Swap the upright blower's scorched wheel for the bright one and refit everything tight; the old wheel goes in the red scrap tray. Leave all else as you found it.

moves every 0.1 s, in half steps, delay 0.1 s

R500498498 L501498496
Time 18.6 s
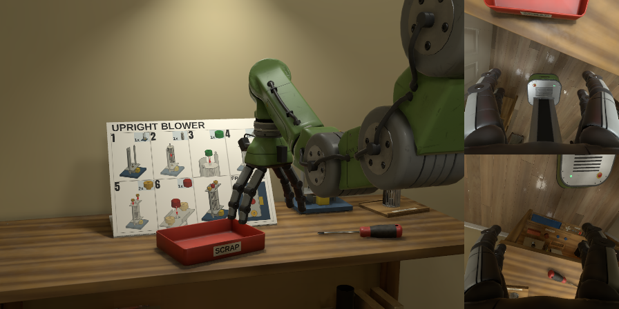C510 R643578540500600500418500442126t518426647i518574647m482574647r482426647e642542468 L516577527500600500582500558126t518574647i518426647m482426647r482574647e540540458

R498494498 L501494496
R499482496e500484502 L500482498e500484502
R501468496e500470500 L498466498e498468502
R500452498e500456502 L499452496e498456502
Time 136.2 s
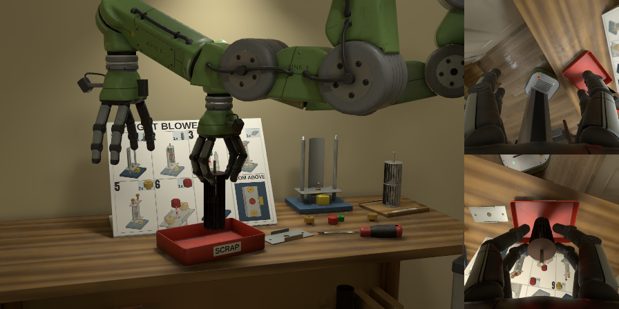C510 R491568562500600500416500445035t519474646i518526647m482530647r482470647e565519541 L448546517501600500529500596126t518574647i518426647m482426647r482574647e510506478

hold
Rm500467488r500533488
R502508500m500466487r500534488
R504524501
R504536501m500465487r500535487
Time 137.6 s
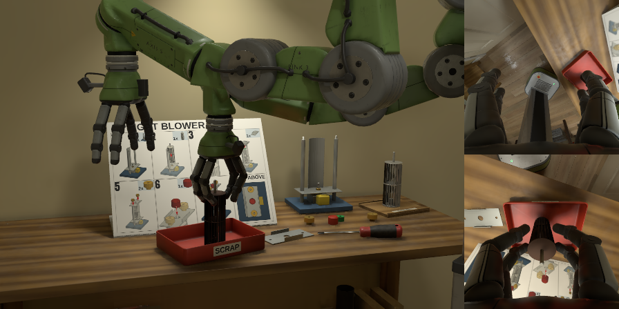C510 R491580562500600500416500445035t519474646i518526647m482530647r482470647e566524541 L448546517501600500529500596126t518574647i518426647m482426647r482574647e510506478

R502498500i500499500m500487497r500513497
Rt500504499i500494498m500489497r500511497
Rt500507498i500489497m500486496r500514496
Rt500509498i500487497m500483496r500517496
Ri500491498m500483496r500517496
Rt500503499
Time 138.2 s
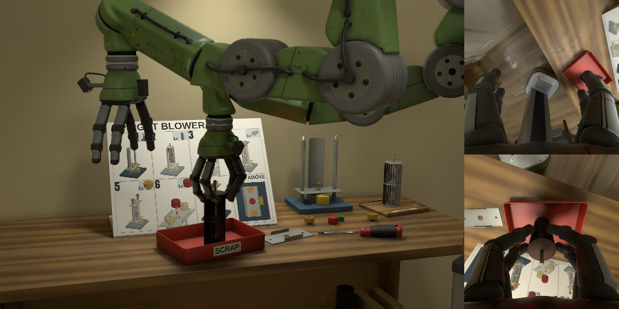C510 R491580562500600500416500445016t519482644i518514644m482530647r482470647e566524541 L448546517501600500529500596126t518574647i518426647m482426647r482574647e510506478

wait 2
Rt500497501i500503501m500486497r500514497
Rt500488503i500514503m500496499r500504499
Rt500478503i500526504m500508500r500492500
Rt500478502i500527503m500512500r500488500
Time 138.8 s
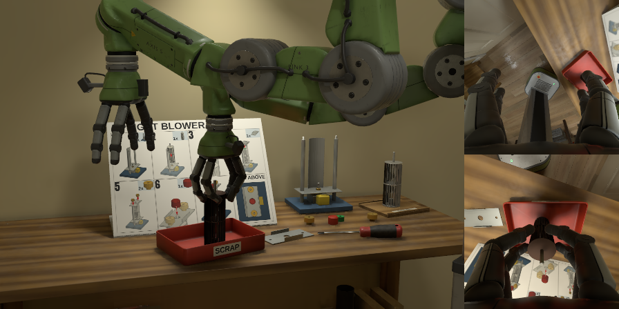C510 R491580562500600500416500445020t519479645i518516644m482531647r482469647e566524541 L448546517501600500529500596126t518574647i518426647m482426647r482574647e510506478

Ri500519500m500513499r500487499
R502496498m500507499r500493499
R502484498r500497500
R502470500i500501500
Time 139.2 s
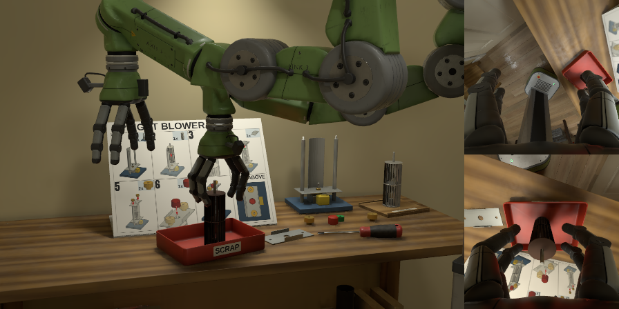C510 R491579562500600500416500445068t519458647i518542646m482543646r482457646e565523541 L448546517501600500529500596126t518574647i518426647m482426647r482574647e510506478

R502458500
R504454501
R504454499
R506456501
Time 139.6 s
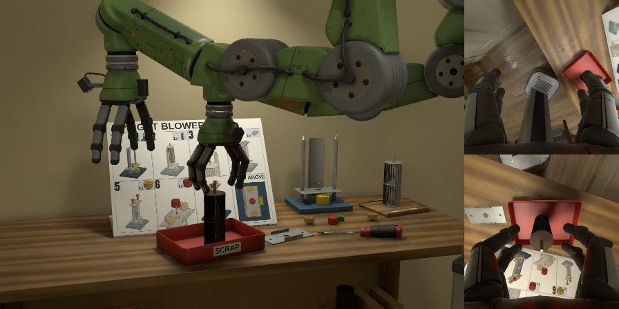C510 R491571562500600500416500445069t519458647i518543646m482543646r482456647e565521541 L448546517501600500529500596126t518574647i518426647m482426647r482574647e510506478

R517466509
R535480521500502500500
R560486540500506500500
R581488556498508498500
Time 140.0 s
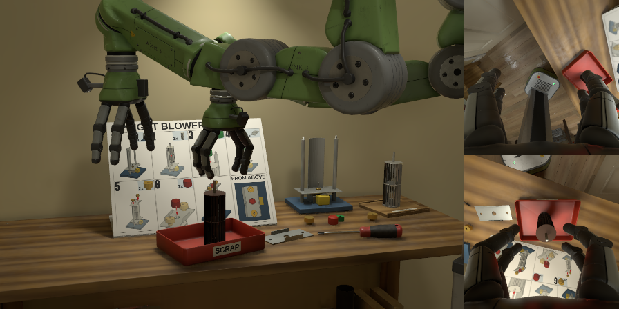C510 R495564564500600500416500446069t519458647i518543646m482543646r482456647e567518542 L448546517501600500529500596126t518574647i518426647m482426647r482574647e510506478

R597492568498512498500
R604494573500514498500
R606496573500514498500e562496506
R606496575500516498500e557492503
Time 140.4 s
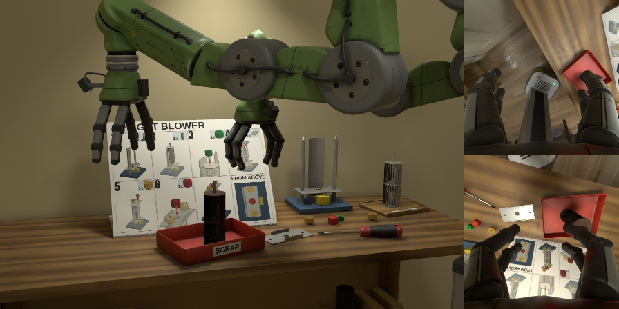C510 R514562578500600500412499453069t519458647i518543646m482543646r482456647e581520544 L448545517501600500529500596126t518574647i518426647m482426647r482574647e510506478

R604498575500516498500
R603500577500516498500
R601498577502518498500
R604500575502520498500
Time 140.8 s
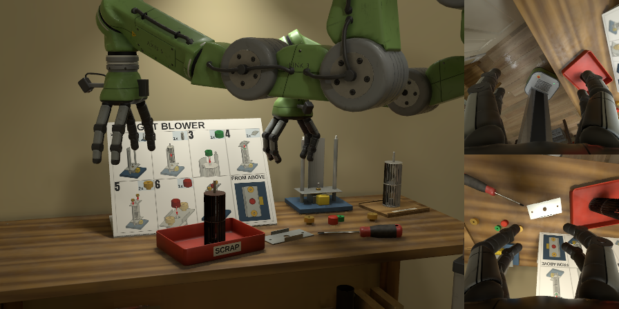C510 R537562594499600499407499463069t519458647i518543646m482543646r482456647e592519544 L448546517501600500529500596126t518574647i518426647m482426647r482574647e510506478

R606500575501518496500
R606498575501518496500
R603498577500518498500
R603500577502518498500e515490529
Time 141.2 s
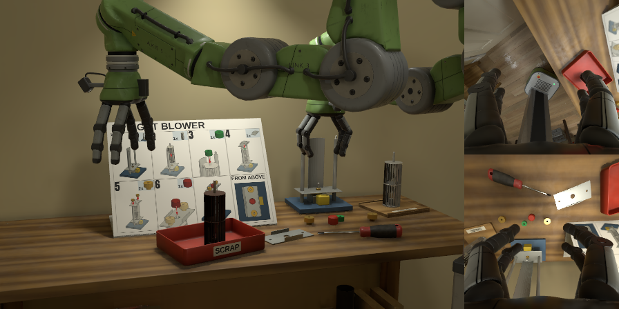C510 R562561612500600499402499478069t519458647i518543646m482543646r482456647e599518548 L448545517501600500529500596126t518574647i518426647m482426647r482574647e510506478

R606500575502518498500
R604498575500518498500
R606500575500516498500
R603502577502514498500
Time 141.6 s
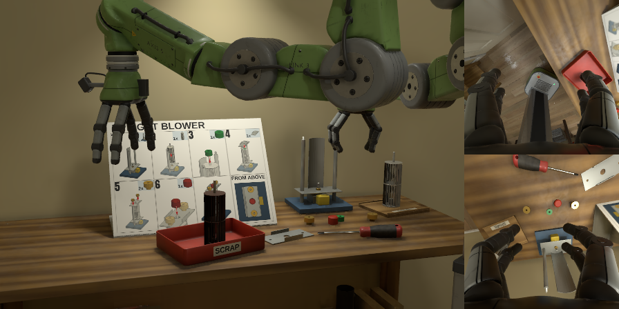C510 R581561627499600499401499490069t519458647i518543646m482543646r482456647e602516555 L448545517501600500529500596126t518574647i518426647m482426647r482574647e510506478

R602504575502512498500
R597502570502512498500
R581502556502510498500
R563502543502506498500
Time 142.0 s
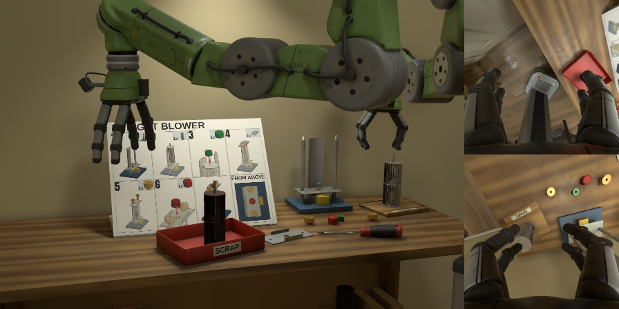C510 R603562643499600499400499500069t519458647i518543646m482543646r482456647e607515567 L448545518501600500529500596126t518574647i518426647m482426647r482574647e510506478

R542504526502504498500
R524504513
R511502504
hold
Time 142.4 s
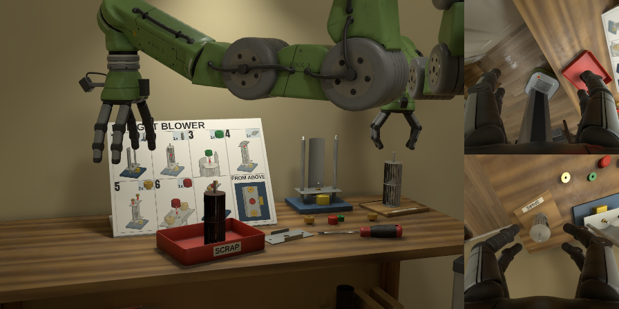C510 R613564649500600499400500503069t519458647i518543646m482543646r482456647e610514574 L448545518501600500529500596126t518574647i518426647m482426647r482574647e510506478

hold
R500498498
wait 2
R499498496
hold
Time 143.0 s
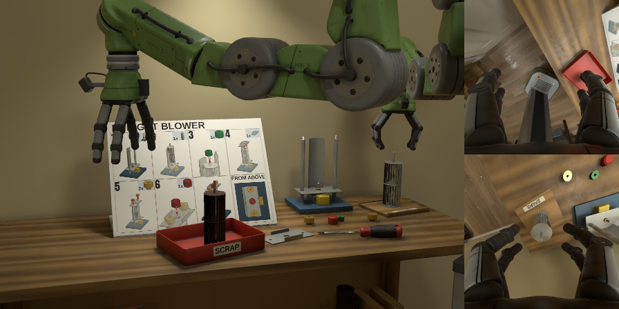C510 R613564650500600499400500503069t519458647i518543646m482543646r482456647e611514574 L448545518501600500529500596126t518574647i518426647m482426647r482574647e510506478

hold
hold
R501512494i500499500m500499501
R502526492t500504499i500494499m500493500r500506499
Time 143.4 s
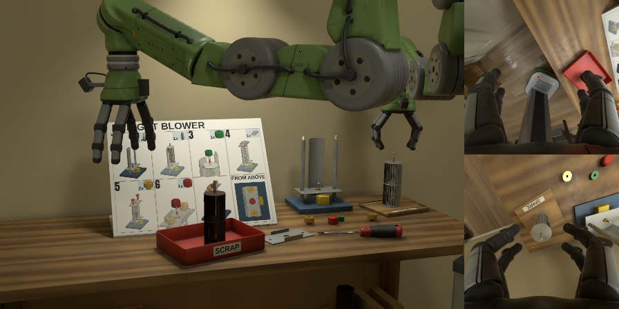C510 R613564650500600500400500503069t519458647i518543646m482543646r482456647e610514573 L448545518501600500529500596126t518574647i518426647m482426647r482574647e510506478

R501532494t500502499i500498500m500497500r500502500
R499534496t500502500i500497500m500497500r500503500
R501534496t500501500i500500501
R501532496e499510496
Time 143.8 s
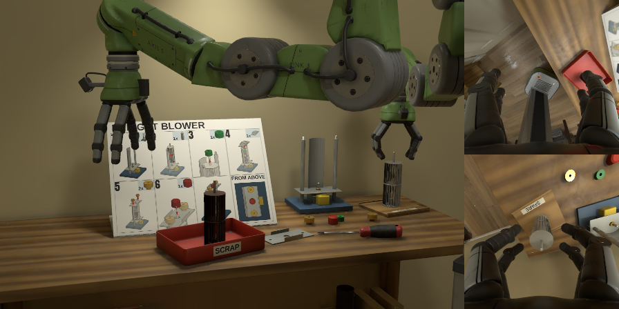C510 R613572649500600499400500503063t519460647i518539646m482539646r482460647e610518572 L448545518501600500529500596126t518574647i518426647m482426647r482574647e510506478

R501528496r500501500e499508496
R501522496e498510498
R500510498e500506500
hold
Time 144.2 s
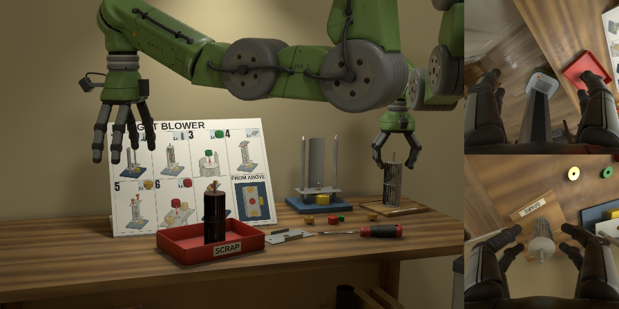C510 R613578649500600499400500503063t519461646i518540647m482539646r482461647e610520572 L448545518500600500529500596126t518574647i518426647m482426647r482574647e510506478

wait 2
R500498498t500505500i500494500m500494500r500506500
Rt500511500i500489500m500489500r500511500
Rt500512500i500488500m500488500r500512500
R502498498t500503500i500494499m500495499r500505499
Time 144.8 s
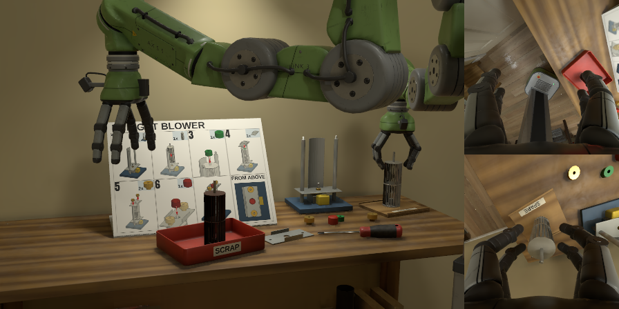C510 R613578649500600499400500503053t519466646i518535647m482534647r482465647e610520572 L448545518501600500529500596126t518574647i518426647m482426647r482574647e510506478

Rt500507498i500487497m500486497r500514497
R500496498t500514495i500478492m500476492r500525492
R500486498t500518494i500475490m500470489r500530489
R498474498t500512496i500483493
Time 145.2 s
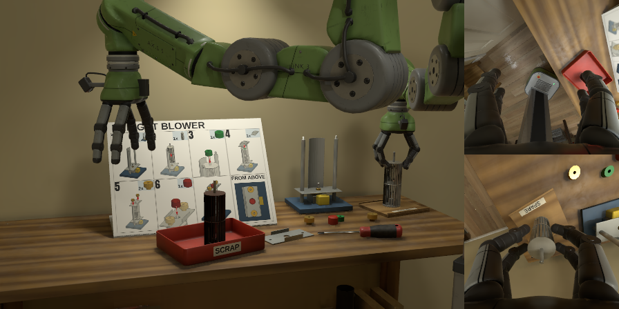C510 R613578649500600499400500503025t519478644i518518644m482530646r482470646e611520572 L448545518501600500529500596126t518574647i518426647m482426647r482574647e510506478

R495466495t500489505i500516507m500496501r500504501
R487460491i500522509r500505501
R465456483500502500500t500488504m500495500r500506500
R438454474500504500500m500493499r500508499
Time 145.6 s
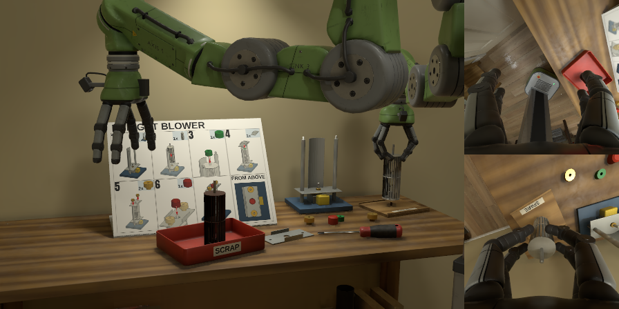C510 R612571649500600500400500503025t519477646i518518645m482531647r482469647e610518572 L448545518501600500529500596126t518574647i518426647m482426647r482574647e510506478

R413456465500506500500m500492499r500509499
R394460457500506500500m500491498
R386464456500506500500m500490498r500510498
R386466460500506502500m500489498r500511498
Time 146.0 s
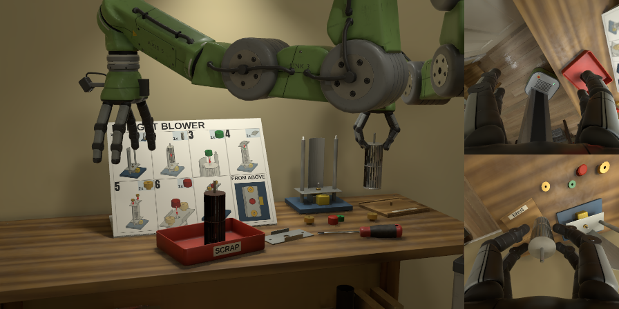C510 R594562642501600500400501507036t519474647i518526647m482531648r482470648e604516567 L448545518501600500529500596126t518574647i518426647m482426647r482574647e510506478

R395468474498506502500m500488498r500512497e463478501
R409470488498504502500m500487497
R427474508500502502500r500513496
R446482524500502502500m500486496r500514496
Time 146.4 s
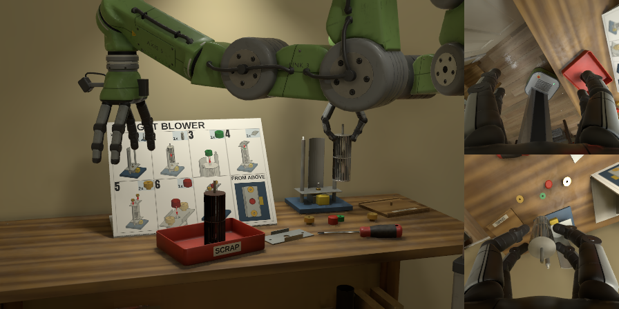C510 R571555637501600500401501511036t519474647i518526647m482531648r482470648e596512566 L448545517501600500529500596126t518574647i518426647m482426647r482574647e510506478

R463486534m500485496
R477492536m500484496r500515496
R487496538m500484496r500516496
R491502537m500483496
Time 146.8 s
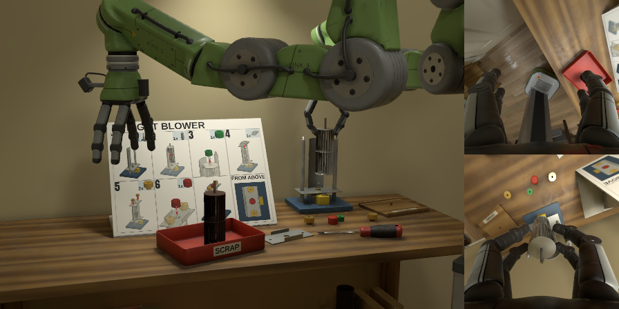C510 R562553644500600499401501512036t519474647i518526647m482530647r482470647e590509575 L448546518501600500529500596126t518574647i518426647m482426647r482574647e510506478

R495518526m500482495r500517495
R500532512r500518495
R502534502m500481495r500519495
R502524498m500480495
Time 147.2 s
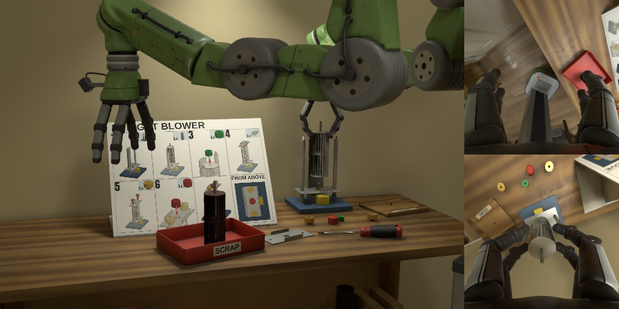C510 R560557650500600499401500512036t519474647i518526647m482530647r482470647e589509580 L448545518501600500529500596126t518574647i518426647m482426647r482574647e510506478

R503512496m500479494r500520494
hold
Rm500478494r500521494
Rm500477493r500522493
